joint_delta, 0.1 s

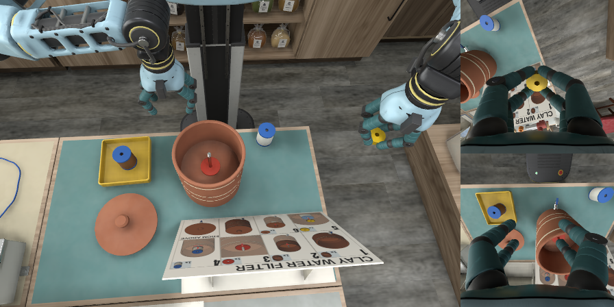R joints 69 46 -76 134 79 -99 -4, 322 -115 287, 0 0 -100, 0 100 0, 64, tips 19 -40 131, 19 40 131, -19 40 131, -19 -40 131. L joints 76 64 -67 106 -93 102 108, 459 300 349, 0 0 -100, 38 93 0, 4, tips 20 8 129, 19 -12 130, -19 -13 130, -19 11 130. Torso joints 865. Base. Camera 686 -19 818, -40 5 -92, 7 100 3

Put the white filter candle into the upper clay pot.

R510356480447487479587500t500500500i500501500m500500500r500499500 L500501500500501499500496t499493497i500512494m500514494r500486493 B500500500
